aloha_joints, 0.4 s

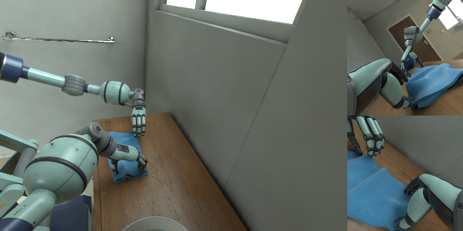R joints 74 51 -86 119 39 -75 75, 537 -179 21, 2 0 -100, 100 -1 2, 70, tips 15 5 125, 21 89 126, 4 91 125, -13 85 121. L joints 60 15 -53 46 127 -78 -89, 603 -3 34, -12 -62 -78, 14 76 -63, 40, tips 14 -19 124, 21 -74 126, 4 -74 126, -13 -74 122. Torso joints 319. Camera 473 -627 548, 37 76 -53, 92 -37 11
[1.056, 0.257, -0.933, 0.803, 2.210, -1.361, -1.558, 0.41, 0.014, -0.019, 0.124, 0.021, -0.074, 0.126, 0.004, -0.074, 0.126, -0.013, -0.074, 0.122, 1.285, 0.882, -1.508, 2.080, 0.681, -1.308, 1.312, 0.73, 0.015, 0.005, 0.125, 0.021, 0.089, 0.126, 0.004, 0.091, 0.125, -0.013, 0.085, 0.121, 0.319]

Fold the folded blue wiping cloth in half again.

[1.054, 0.368, -0.980, 1.023, 2.223, -1.212, -1.404, 0.43, 0.014, -0.019, 0.124, 0.021, -0.073, 0.126, 0.004, -0.074, 0.126, -0.013, -0.074, 0.122, 1.283, 0.881, -1.510, 2.079, 0.680, -1.306, 1.313, 0.73, 0.015, 0.005, 0.124, 0.021, 0.089, 0.126, 0.004, 0.090, 0.126, -0.013, 0.086, 0.121, 0.319]
